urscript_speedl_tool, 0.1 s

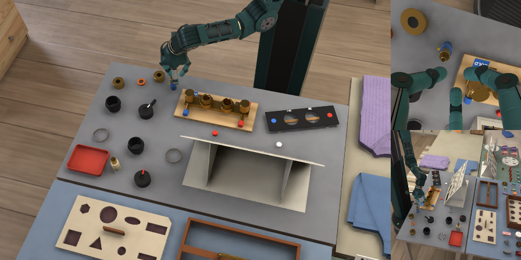R -113 1213 989, 0 100 0, 87 0 -50, 27, tips 0 -23 152, 18 11 152, -19 11 152. Base. Camera 1321, -3 85 53, 100 3 0

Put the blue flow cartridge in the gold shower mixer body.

speedl(in_tool([0.028, -0.051, 0.005, 0.04, -0.05, -0.70]), a=5)
rq_move(209)
set_thumb([0.000, -0.014, 0.017])
set_index([0.030, 0.024, 0.008])
set_middle([-0.032, 0.015, 0.008])
set_base([0.000, 0.000, 0.00])
